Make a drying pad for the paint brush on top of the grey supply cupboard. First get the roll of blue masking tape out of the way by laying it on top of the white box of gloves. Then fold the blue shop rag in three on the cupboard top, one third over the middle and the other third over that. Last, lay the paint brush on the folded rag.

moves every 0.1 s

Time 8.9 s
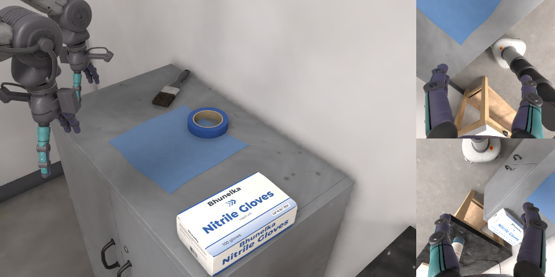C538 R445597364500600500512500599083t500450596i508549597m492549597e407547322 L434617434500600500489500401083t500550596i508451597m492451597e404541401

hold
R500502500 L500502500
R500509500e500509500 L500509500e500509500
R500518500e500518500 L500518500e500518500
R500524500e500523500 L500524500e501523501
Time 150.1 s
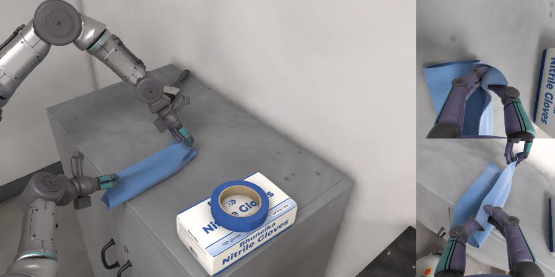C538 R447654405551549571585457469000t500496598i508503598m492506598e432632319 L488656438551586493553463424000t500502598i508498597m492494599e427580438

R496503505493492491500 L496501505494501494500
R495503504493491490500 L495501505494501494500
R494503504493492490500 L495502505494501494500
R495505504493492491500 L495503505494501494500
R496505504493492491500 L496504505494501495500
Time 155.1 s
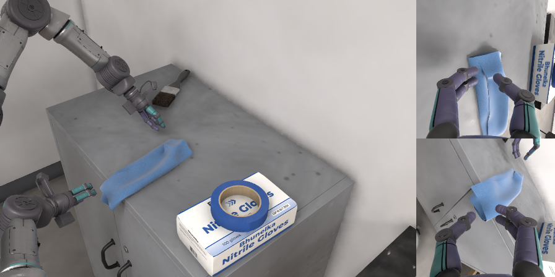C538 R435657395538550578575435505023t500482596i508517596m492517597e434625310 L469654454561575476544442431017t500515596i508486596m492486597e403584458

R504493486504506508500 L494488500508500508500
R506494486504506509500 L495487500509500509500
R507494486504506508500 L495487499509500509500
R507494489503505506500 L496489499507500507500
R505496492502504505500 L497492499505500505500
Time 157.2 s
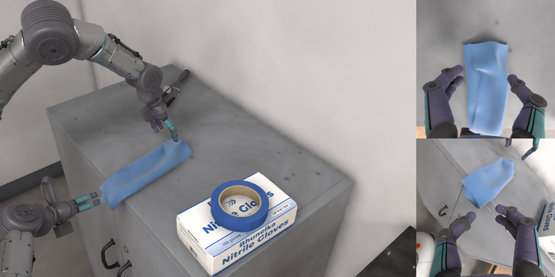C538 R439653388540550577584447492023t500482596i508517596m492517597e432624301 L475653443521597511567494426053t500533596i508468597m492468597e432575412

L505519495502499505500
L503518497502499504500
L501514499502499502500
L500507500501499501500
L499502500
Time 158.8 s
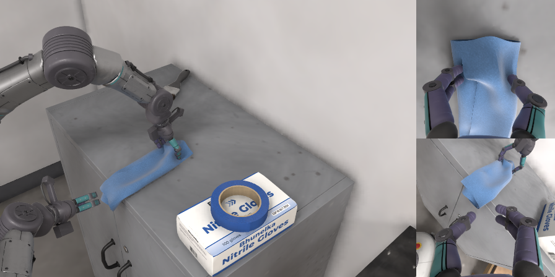C538 R439653388540550577584447492023t500482596i508517596m492517597e432624301 L476665442513598516569503428053t500533596i508468597m492468597e439585409

L500501500
L500501500
hold
L500501500
L500501500
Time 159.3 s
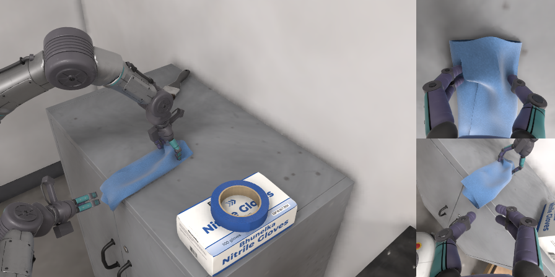C538 R439653388540550577584447492023t500482596i508517596m492517597e432624301 L476665442513598516569503428053t500533596i508468597m492468597e439585409

L500501501
L501501502
L502501502
L503501503
L505501505
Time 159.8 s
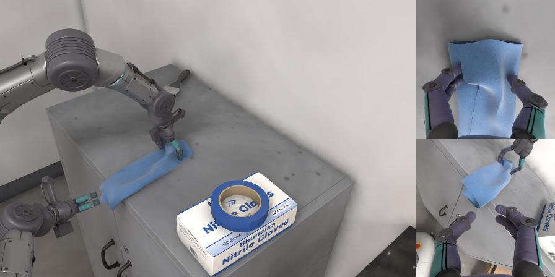C538 R439653388540550577584447492023t500482596i508517596m492517597e432624301 L477666443513598516569503428053t500533596i508468597m492468597e439586410

L506502506
L506501506
L506500507
L507500507t500501501
L506500506
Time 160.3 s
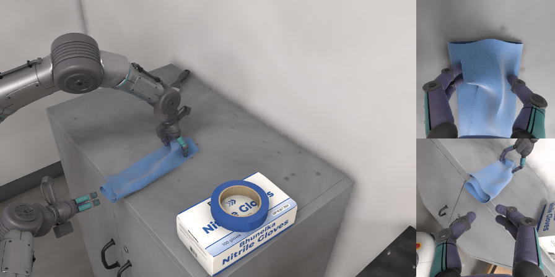C538 R439653388540550577584447492023t500482596i508517596m492517597e432624301 L480666446513598516569503428053t500533596i508468597m492468597e441589412

L505500504
hold
hold
hold
L500500501
L502500502
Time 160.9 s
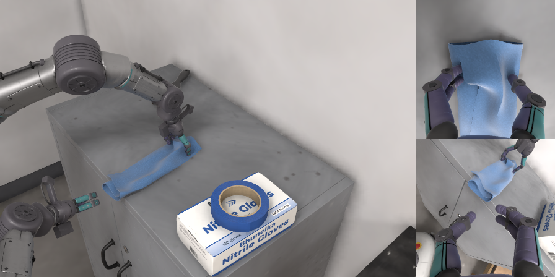C538 R439653388540550577584447492023t500482596i508517596m492517597e432624301 L482666447513598516569503428054t500533596i508468597m492468597e441590413

L503501503501500499500
L504501504t500499500
L505500505
L506500506501500499500t500499499
L506500507
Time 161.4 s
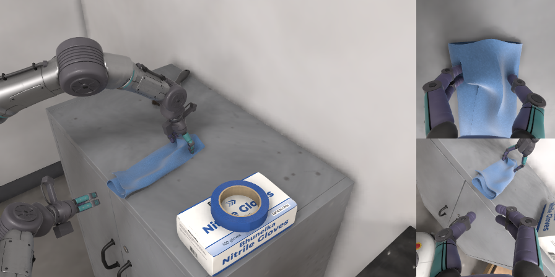C538 R439653388540550577584447492023t500482596i508517596m492517597e432624301 L484666449514598517569503427053t500533596i508468597m492468597e442592414

L507499507501500499500
L508499507502500499500
L508500507
L507500507501500499500
L506501507501500499500
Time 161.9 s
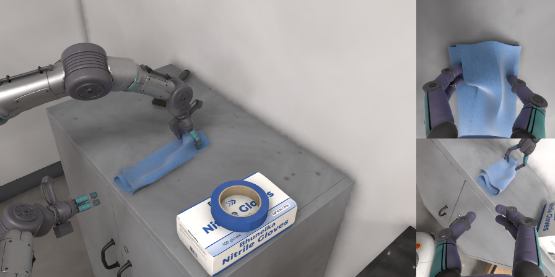C538 R439653388540550577584447492023t500482596i508517596m492517597e432624301 L488666453516597519569503428053t500532595i508468597m492468597e443596417

L506501506501500498500t500501501
L506501505
L505501505501500499500
L504501504
L502500502
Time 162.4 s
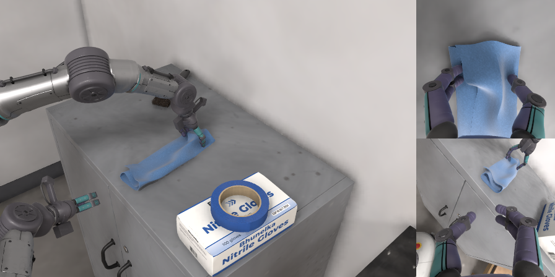C538 R439653388540550577584447492023t500482596i508517596m492517597e432624301 L491666456518596521569503428053t500533596i508468597m492468597e443599419

hold
hold
Lt500502500i500498500m500498500
L499499501t500505500i500496500m500496500
L499498501t500506500
L499496501
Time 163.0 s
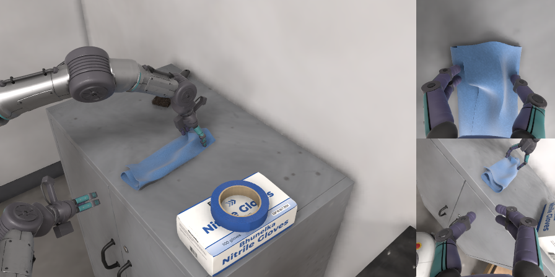C538 R439653388540550577584447492023t500482596i508517596m492517597e432624301 L491665456518596521569503428061t500537596i508465597m492465597e443598419

L499494500t500502500
L499492501t500499500
L500489502
L501487503
L502486504
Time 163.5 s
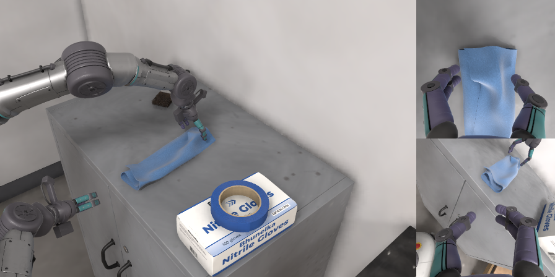C538 R439653388540550577584447492023t500482596i508517596m492517597e432624301 L491660457518596521569503428061t500537596i508464597m492464597e442596419

L502486504
L501489503
L501492502
hold
hold
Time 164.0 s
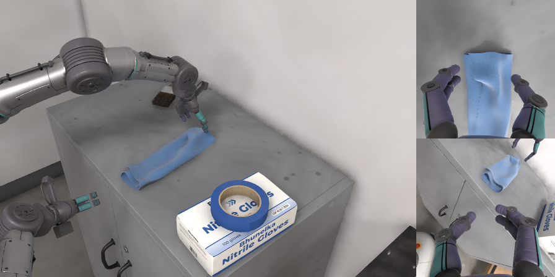C538 R439653388540550577584447492023t500482596i508517596m492517597e432624301 L492656458518596521569503428061t500537596i508464597m492464597e442594420

hold
Lt500497500i500504500m500503500
L500501501t500493500i500507500m500507500
Lt500490500i500510500m500510500
L500501501t500490500i500511500m500511500
L500501501i500512500m500512500
L500502501t500495500i500512500m500512500
